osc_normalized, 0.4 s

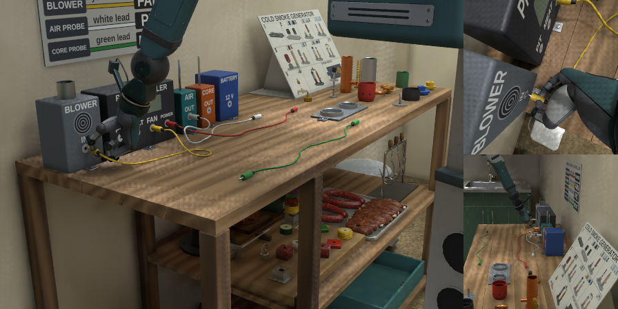R 585 420 837, 31 80 -51, 21 -59 -78, 1, tips 19 34 106, 19 57 108, 7 45 62. Base. Camera -511 832 1192, 78 -55 -30, -58 -81 -2

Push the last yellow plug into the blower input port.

[-0.010, -0.005, -0.001, -0.131, 0.129, 0.053, 1.00, 0.000, 0.000, 0.000, 0.000, 0.000, 0.000, 0.000, 0.000, 0.000, 0.000, 0.000, 0.000]
